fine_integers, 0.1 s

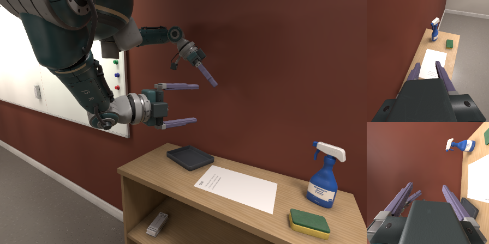R 142 -270 369, 91 -42 0, 0 0 -100, 80. L 394 -222 410, 25 -62 -74, -93 -38 0, 40. Camera -303 -513 459, 82 50 -27, 53 -85 3
14228,-26987,36884,-9759,15218,-15158,8000,39434,-22235,40956,21640,-14543,8315,4026

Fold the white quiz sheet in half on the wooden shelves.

14229,-26987,34883,-9762,15213,-15152,8000,39436,-22235,38955,21636,-14540,8305,4026
